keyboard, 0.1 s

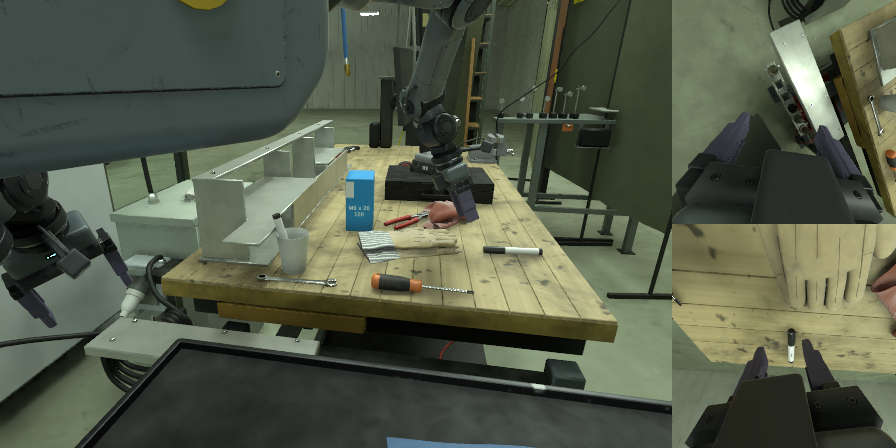R 305 307 911, 39 92 -10, -2 12 99, 50. L -356 289 511, 1 91 42, 75 -28 59, 94. Base. Camera 412, 0 34 94, 100 1 0

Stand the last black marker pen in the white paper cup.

R> d13 f13 w2 i1 e2 l6
